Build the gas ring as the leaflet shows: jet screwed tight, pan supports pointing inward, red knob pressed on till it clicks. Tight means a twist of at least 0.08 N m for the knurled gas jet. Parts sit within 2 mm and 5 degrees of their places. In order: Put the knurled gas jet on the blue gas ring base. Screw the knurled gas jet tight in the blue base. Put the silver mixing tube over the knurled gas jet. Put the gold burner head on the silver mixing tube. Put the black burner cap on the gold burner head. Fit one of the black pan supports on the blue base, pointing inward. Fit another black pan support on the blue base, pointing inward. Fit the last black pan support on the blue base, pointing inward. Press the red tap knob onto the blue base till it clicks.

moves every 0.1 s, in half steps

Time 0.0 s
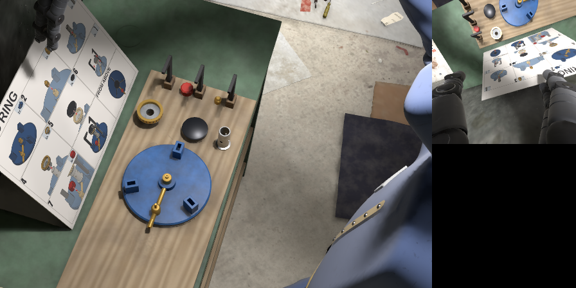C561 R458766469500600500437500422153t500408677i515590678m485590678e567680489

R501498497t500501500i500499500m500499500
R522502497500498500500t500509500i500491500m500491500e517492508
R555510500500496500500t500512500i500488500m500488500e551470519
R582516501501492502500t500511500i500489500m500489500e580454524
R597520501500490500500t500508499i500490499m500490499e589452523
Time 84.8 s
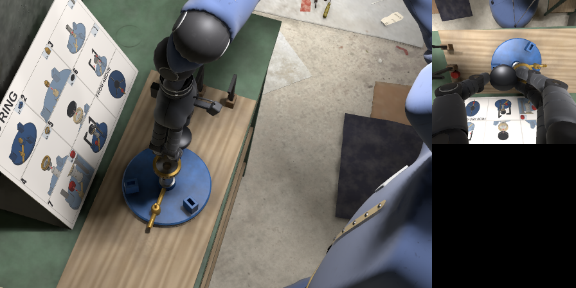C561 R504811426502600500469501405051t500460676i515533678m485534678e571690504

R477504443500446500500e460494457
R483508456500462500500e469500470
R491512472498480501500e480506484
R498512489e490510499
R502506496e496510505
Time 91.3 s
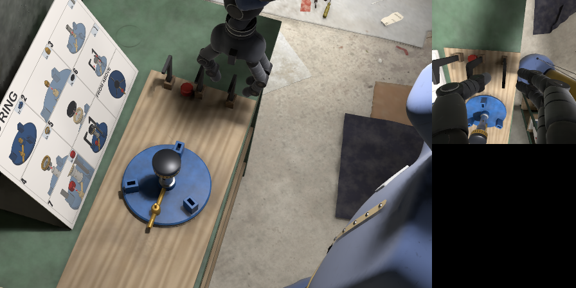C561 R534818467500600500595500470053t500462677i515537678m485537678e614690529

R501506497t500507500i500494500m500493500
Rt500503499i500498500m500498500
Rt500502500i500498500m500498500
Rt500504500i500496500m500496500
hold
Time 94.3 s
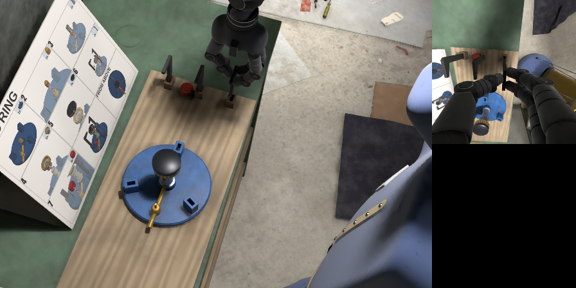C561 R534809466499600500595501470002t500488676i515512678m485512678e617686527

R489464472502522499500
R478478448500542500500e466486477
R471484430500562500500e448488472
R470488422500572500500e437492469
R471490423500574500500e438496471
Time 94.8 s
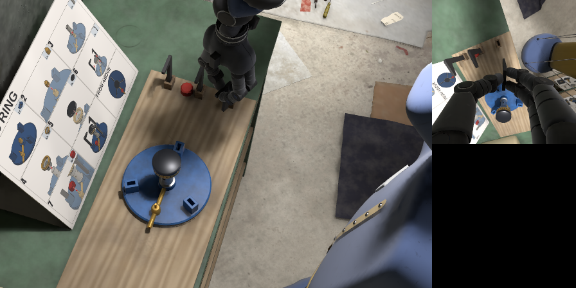C561 R528804451500600501571501429002t500488676i515512678m485512678e607681520

R475492428500574500500e442500473
R475494433500574500500e446504476
R475496435498574501500e447506477
R473498434498574501500e444508477
R473498434499574498500e444510477
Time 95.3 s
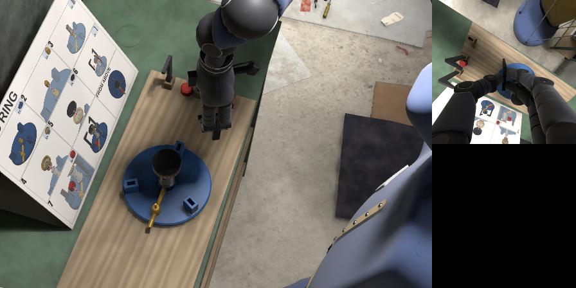C561 R521804434501600501512501401002t500488676i515512678m485512678e592680511

R475500433499574498500e445512474
R477500432500574500500e446512473
R477502429498574501500e444514472
R475504425498574501500e440516467
R471504423500570500500
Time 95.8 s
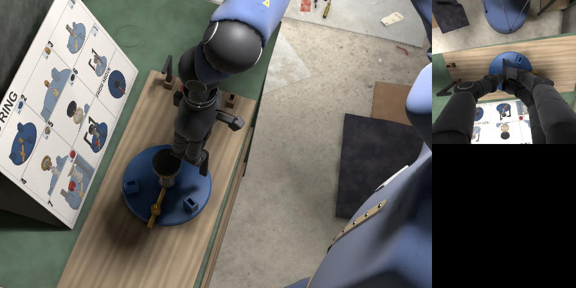C561 R514805416501600500447501415002t500488676i515512678m485512678e576683502

R473506429500558500500
R478508445498542501500
R488510470498524501500
R494510487
R499506496
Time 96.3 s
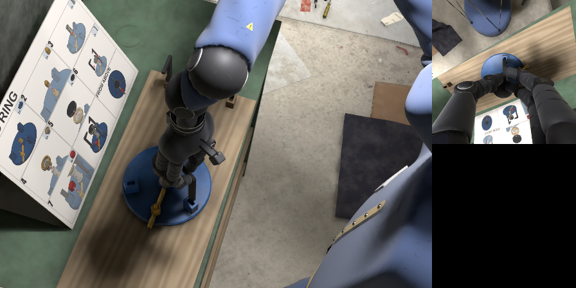C561 R510807407501600499427500432002t500488676i515512678m485512678e565687496

hold
hold
hold
R502500496499500503500
R504502495498502504500
R504504495498502504500
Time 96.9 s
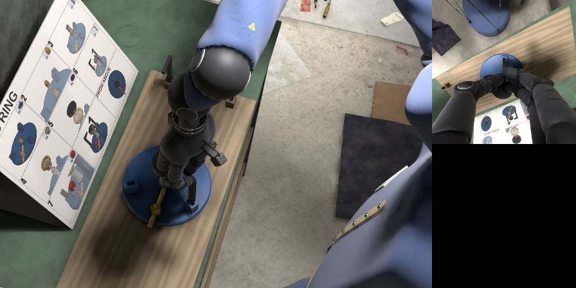C561 R510808407500600498426499432002t500488676i515512678m485512678e565687497

R502506496
R499506496499500503500
R498504497
R501502497
R502504496
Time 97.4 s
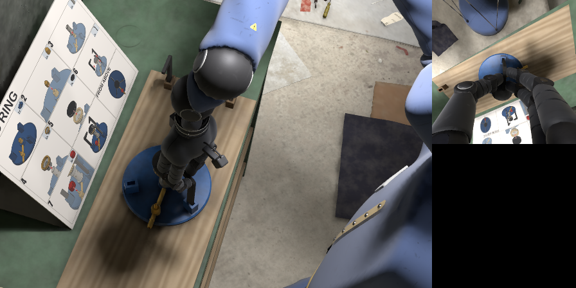C561 R510810407498600498426497433002t500488676i515512678m485512678e565689498

R502506496
R501506497e498502497
R501508497501500502500
R501508494
R501510494503500501500
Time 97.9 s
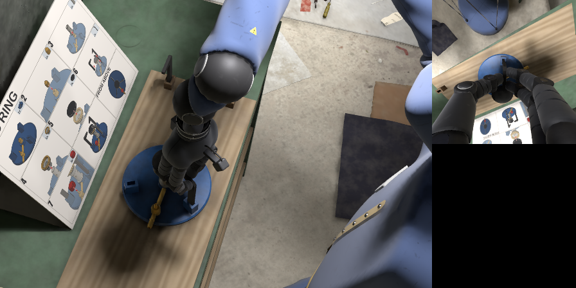C561 R511812406497600498426496433002t500488676i515512678m485512678e564689497

R501508497503500501500
R501508497
R501506497
R499504498499500498500
hold
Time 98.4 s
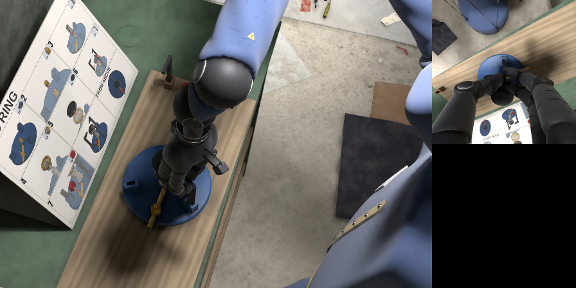C561 R510814406497600499426497433002t500488676i515512678m485512678e563690497

R499500498
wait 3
R501500497t500507497i500494498m500495498
Rt500499500i500499500m500499500
Rt500498500i500502500m500501500
Rt500498500i500503500m500503500
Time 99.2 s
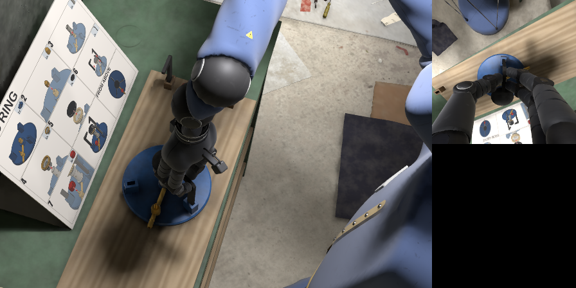C561 R510815407498600499426497433005t500486677i515513678m485513678e563691497

Rt500497500i500504500m500504500
Rt500492500i500508500m500508500
Rt500489500i500510500m500509500
Ri500508500
hold
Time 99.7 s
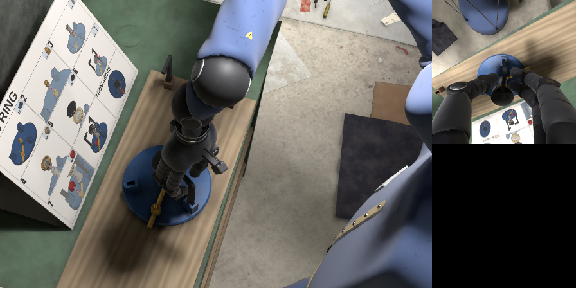C561 R510815407498600499426497433025t500476677i515523678m485522678e562691497

Rm500502500
hold
hold
R501472497
R502446499
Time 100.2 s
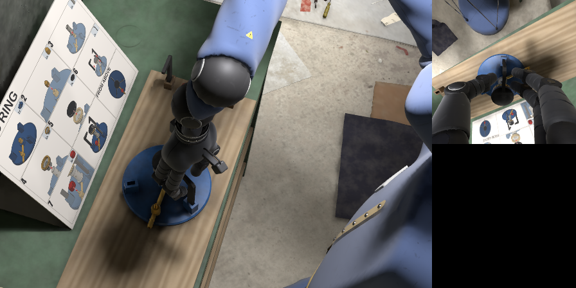C561 R510813407498600499426497433028t500474677i515525678m485524678e563690497

R501446509500492500500
R504464524500482500500e537480516
R503480548500462500500e546486530
R504488569502444499500e552492540
R505492578502436499500e553496542
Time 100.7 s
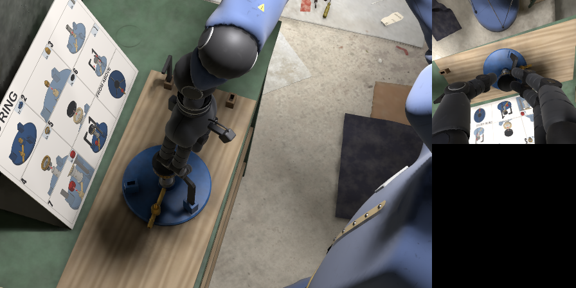C561 R511804416498600498446497416028t500474677i515525678m485524678e574685503

R505492573502434499500e552494535
R505494566502432499500e546494530
R506498563502430499500e541496526
R504500564503430501500e541494523
R504500564503432501500e540494521
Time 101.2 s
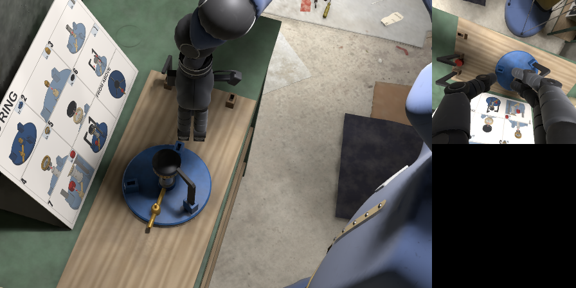C561 R512804435500600497504497400028t500474677i515525678m485524678e587683511

R506500563503432501500e539496520
R507502562503432501500e536496519
R507502562503432501500e535496518
R507500565503432501500e537496516
R509504566503432501500e538498518
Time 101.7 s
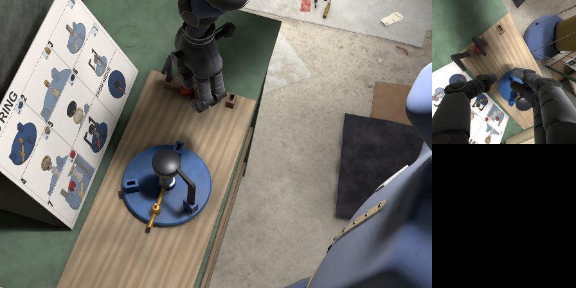C561 R514805453500600498562499421028t500474677i515525678m485524678e597682515

R509508566503432501500e536500519
R508512571503434501500e538504521
R507516569503440501500e533508521
R507520551501456502500e521512517
R504524528501472502500
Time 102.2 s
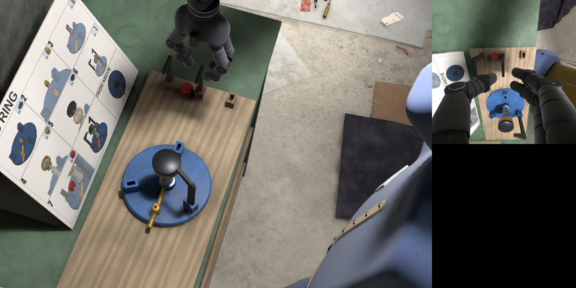C561 R516809470500600499594500465028t500474677i515525678m485524678e606683520

R502522511503486501500
R499514503
hold
R501500497
hold
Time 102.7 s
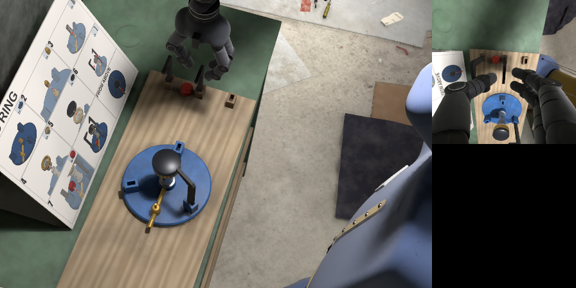C561 R516813472500600500596500471028t500474677i515525678m485524678e605684521

hold
R501518497
R502536499
R502536499
R501520497
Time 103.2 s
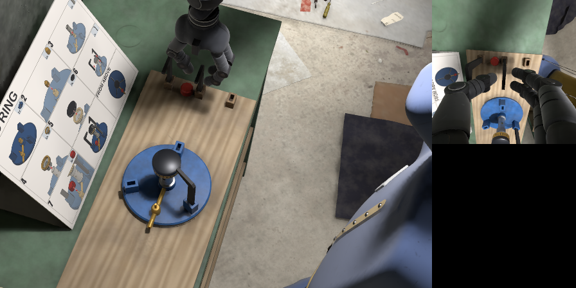C561 R516819473500600500596500470028t500474677i515525678m485524678e603687523

R499506496500500500500
hold
R501498497
hold
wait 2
Rt500505500i500494500m500495500
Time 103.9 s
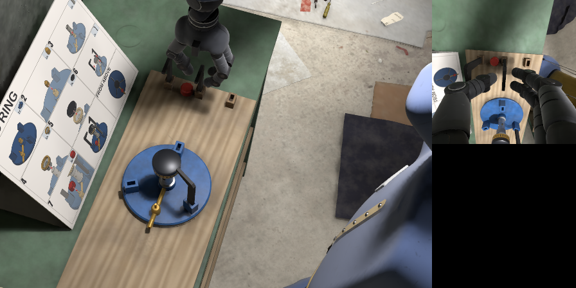C561 R516820473500600500596500470028t500474677i515525678m485524678e602688523

hold
Rt500505500i500494500m500495500
Rt500505500i500494500m500495500
Rt500505500i500494500m500495500
Rt500505500i500494500m500495500
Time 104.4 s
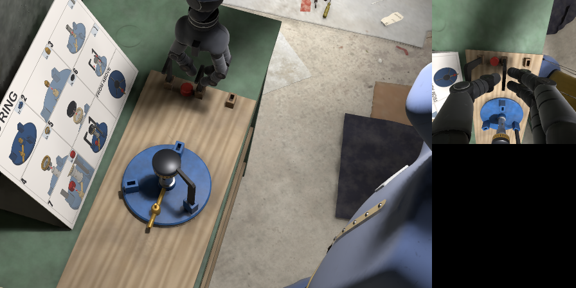C561 R516820473500600500596500470011t500483677i515515679m485516678e602688523

Rt500505500i500494500m500495500
Rt500505500i500494500m500495500
Rt500505500i500494500m500495500
Rt500503499i500497499m500498499
Rt500508496i500493496m500495497
Rt500513493i500490494m500491495
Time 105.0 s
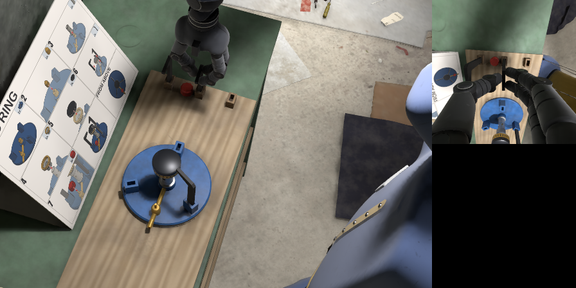C561 R516820473500600500596500470004t500486677i515511679m485513679e602688523

Rt500515493i500488494m500489495
hold
hold
R501480497
R501462497e514482493
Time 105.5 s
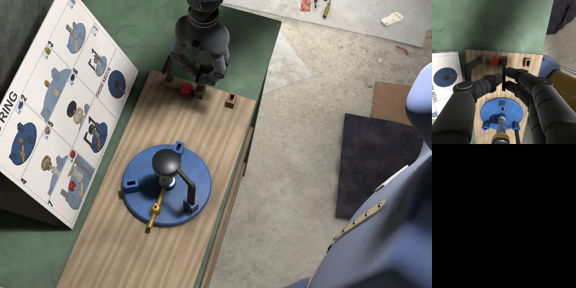C561 R516819473500600500596500470002t500487676i515511678m485512677e603688523

R499452496e520476490
R496450491e514476488
R491452468500502500500e497478481
R482454440e479476471
R476464415502502499500e459480462
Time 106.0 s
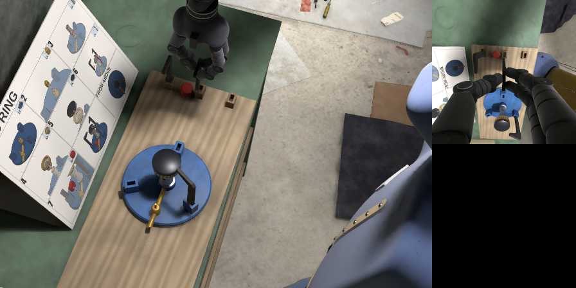C561 R515808469500600500595500470002t500487676i515511678m485512677e604681518

R474476405502504499500e447484458
R473486400e441488457
R475492399501502502500e439492458
R475498404499502503500e440498460
R478504412498504501500e443502463
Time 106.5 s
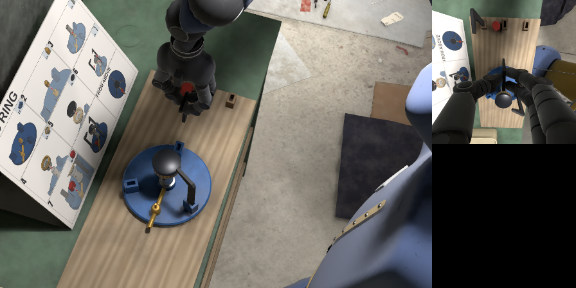C561 R507804442499600501594501467002t500487676i515511678m485512677e588676505

R482508433
R489512454
R495512477
R499512491
hold
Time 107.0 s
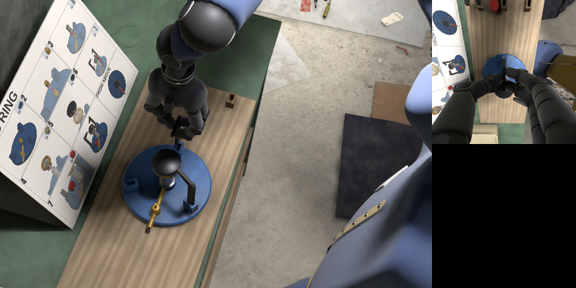C561 R505807432499600501594501466002t500487676i515511678m485512677e580678501

hold
hold
hold
R499502496502500499500
R501504494501500497500
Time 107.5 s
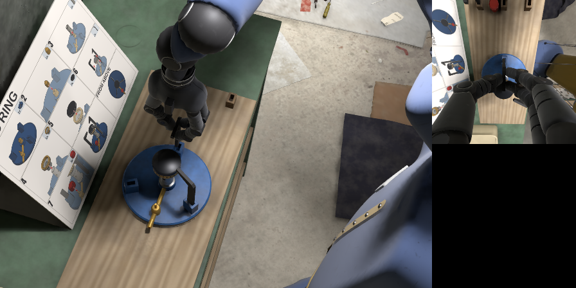C561 R505808432500600501594500466002t500487676i515511678m485512677e579678501

R501506494499500496500
R501506497
R501504497
R499502496
R499502496
